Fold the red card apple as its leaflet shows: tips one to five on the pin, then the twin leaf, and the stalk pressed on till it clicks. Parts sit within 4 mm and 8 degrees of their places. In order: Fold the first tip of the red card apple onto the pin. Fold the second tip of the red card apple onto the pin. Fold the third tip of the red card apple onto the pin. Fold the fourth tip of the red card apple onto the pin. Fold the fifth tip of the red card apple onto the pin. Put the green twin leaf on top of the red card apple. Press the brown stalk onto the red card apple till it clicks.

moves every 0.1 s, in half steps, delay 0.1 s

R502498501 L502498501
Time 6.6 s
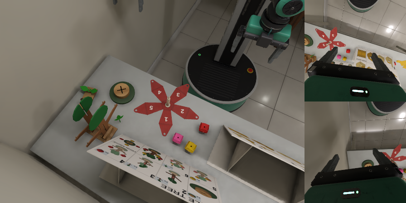C563 R476659446500600500593500462110e519633523 L583638362500600500593500463110e674562358

B503500500
B511500500
B521500500
B531500500
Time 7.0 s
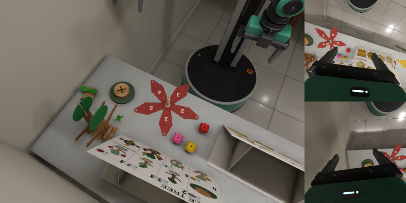C563 R475658444500600500593500462110e518633521 L583637360500600499593500463110e673562356

B540500500
B546500501
B550500501
B551500500
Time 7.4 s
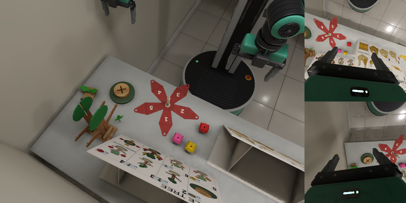C563 R468659426500600500593500462110e512633506 L575638342500600500593500463110e667562341

L505496505 B551500500
B547500500
B541500500
B534500501
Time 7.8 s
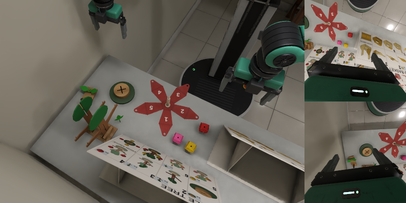C563 R460659406500600501593500462110e504633486 L567638323500600500593500463110e659562321

B524500501
B514500500
hold
hold
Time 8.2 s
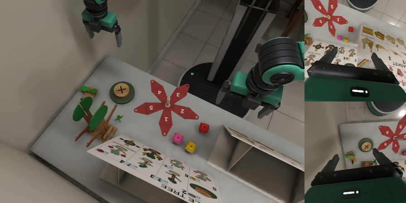C563 R457659398500600501593500462110e500633476 L564638314500600500593500463110e656561311

hold
hold
hold
R501498498
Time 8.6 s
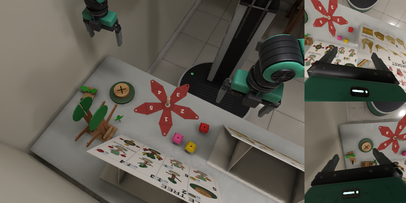C563 R457659399500600500593500462110e500633476 L565638315500600500593500463110e655562311

hold
hold
hold
hold
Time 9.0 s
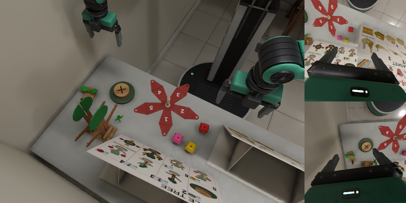C563 R457659398500600500593500462110e500633476 L564638315500600500593500463110e655562311

R502500499 L502502501
R502512499e498514494 L502512501e496516501
R502526501e499530496 L502528501e496532501
R503540503e499540498 L502542501e496544501
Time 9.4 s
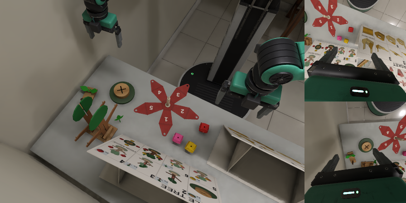C563 R457661398500600500593500462110e500634475 L564640315500600500593500463110e655563311

R502550501e499542498 L502550501e496548501
R502546501e499542496 L504546501e498546501
R502540501e499542496 L504542501e498546501
R502538501e499540496 L502538501e498544501
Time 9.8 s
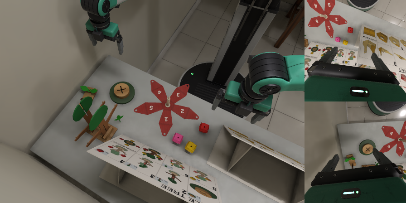C563 R457671398500600500593500462110e500643476 L564651315500600500593500463110e655572311

R504536501e499540496 L502536501e496542501
R502536501e496540495 L502536501e496540501
R502536501e496540495 L502538501e498542501
R502530501e496540495 L502532501e498538501
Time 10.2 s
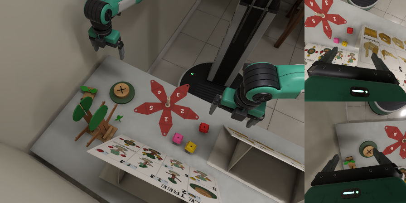C563 R457680398500600500593500462110e500652476 L564659315500600500593500463110e655581311

R502516501e494528493 L502516501e498526501
hold
hold
hold
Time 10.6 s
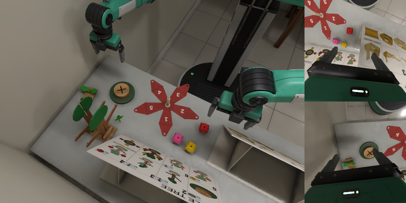C563 R457683398500600500593500462110e500658476 L564663315500600500593500463110e655587311

hold
hold
R531498485505522496460e489494489 L507506533506496513460
R564498470512546492460e477488477 L513514569509492526460
R590498457518564489460e472486466 L518524597513490540460
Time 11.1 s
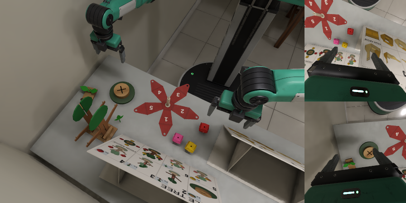C563 R459684397502600502590499456109e499657475 L564663318497600501593503464107e657588311

R603500451518578483460e469482461 L518534611516488550460
R608498448517586479461e476488459 L515546616518484557460
R604498449514586475500e493502460 L511556611518484559468
R595500451509582473500e498502476 L509568595516484560500
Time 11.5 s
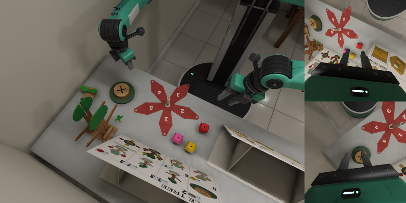C563 R480684387516598510553500415029e493654468 L567671340463592509589539475027e676601311

R587500454505578472500e493494496 L506574575514484558500
R581498453501578473500e487486514 L503586557510486553500
R580500451497584472500e506500523 L504606545508490545500
R576504450492588471500e547534529 L506606529504492530500
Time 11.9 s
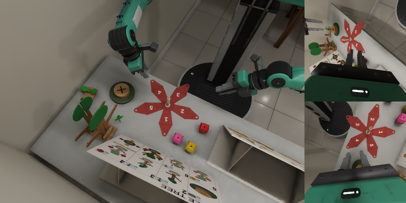C563 R499684376538593499497500400030e492653467 L568687356428568511567573489015e695630325

R569506450486590473500 L506584513502496514500e520572567
R558508453482588474500 L501552504e507542540
R547512458479588477500 L502524501
R538518463476590482500
